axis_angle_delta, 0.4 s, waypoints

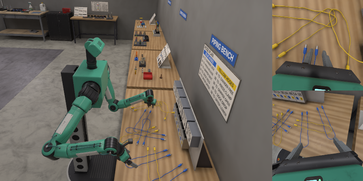R 382 -557 216, 55 27 -79, 44 -90 0, 110. L 550 229 72, 14 40 -91, 94 -33 0, 33. Base. Camera 387 -1402 1184, 1 87 -50, 100 1 3

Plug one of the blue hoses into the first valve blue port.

right position: 0.0 0.0 0.0
left position: -0.3 -0.5 -5.8; rotation: 0.12 0.17 0.98 1.3
base: 0.0 0.0 0.0
